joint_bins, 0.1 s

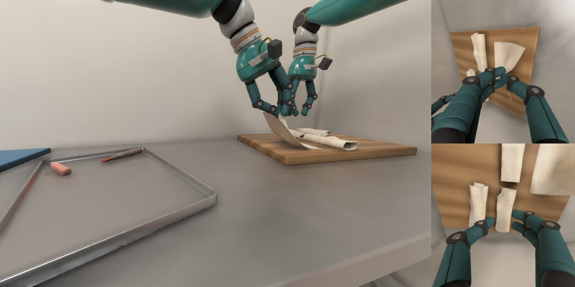R joints 125 77 -98 63 109 -90 -83, 602 -427 949, 0 0 -100, -7 100 0, 29, tips 0 -24 146, 12 23 146, -12 23 146. L joints 125 6 -65 45 103 -72 -33, 511 -284 952, -6 -51 -86, 11 85 -52, 0, tips 0 4 146, 12 -4 147, -12 -4 147. Torso joints 381. Base. Head -18 12. Camera 184 -29 958, 93 -30 -21, -31 -95 0

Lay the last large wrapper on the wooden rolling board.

128 128 128 128 128 128 128 60 128 128 128 128 128 128 128 128 128 128 129 127 129 127 128 130 0 128 128 128 128 128 128 128 128 128 128 128 128 128 128 128
